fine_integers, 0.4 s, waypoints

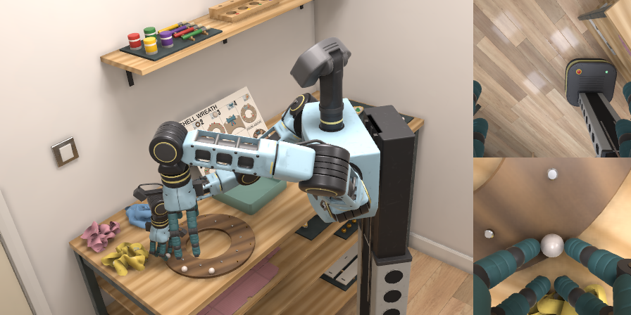R 611 -149 35, 12 -5 -99, 34 94 0, 19, tips 19 -17 131, 19 18 131, -19 9 131, -19 -9 131. L 452 358 524, 0 0 -100, 0 -100 0, 112, tips 19 66 131, 19 -66 131, -19 -66 131, -19 66 131. Base. Camera 343 1248 1242, -2 -85 -53, -99 8 -10
61121,-14914,3508,5261,29643,-364,1893,1855,-1730,13124,1857,1783,13136,-1857,927,13064,-1857,-935,13071,45202,35790,52401,31397,-1,-37,11170,1857,6610,13104,1857,-6613,13101,-1857,-6612,13102,-1857,6613,13102,0,0,0

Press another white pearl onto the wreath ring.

61099,-14934,5559,5257,29632,-376,3180,1855,-2431,13125,1857,2381,13136,-1857,2298,13066,-1857,-2306,13072,45168,35778,52422,31408,-1,-33,11170,1857,6610,13104,1857,-6613,13101,-1857,-6612,13102,-1857,6612,13102,10,7,0
